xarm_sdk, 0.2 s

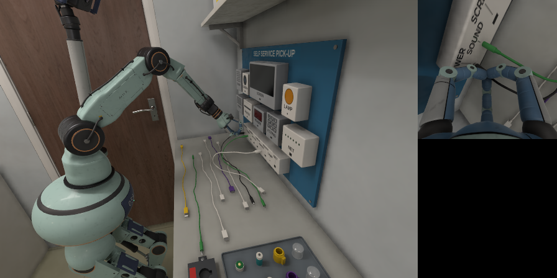R 612 256 109, 65 -22 -73, -74 5 -67, 2, tips 0 -9 130, 7 2 132, -10 4 132. Base. Camera 319 -678 539, 12 90 -42, 98 -17 -9
arm.set_servo_cartesian([611.8, 256.5, 109.4, -137.4, -7.8, -100.8])
arm.set_gripper_position(13)
arm.move_thumb(0.0, -9.2, 130.2)
arm.move_index(7.4, 2.0, 132.5)
arm.move_middle(-9.5, 4.2, 131.9)
base.move(0.0, 0.0, 0.0)

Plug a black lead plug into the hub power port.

arm.set_servo_cartesian([615.7, 255.9, 109.4, -137.3, -7.7, -100.8])
arm.set_gripper_position(0)
arm.move_thumb(0.0, -8.9, 130.0)
arm.move_index(-0.4, -0.3, 127.4)
arm.move_middle(-2.9, 1.8, 127.8)
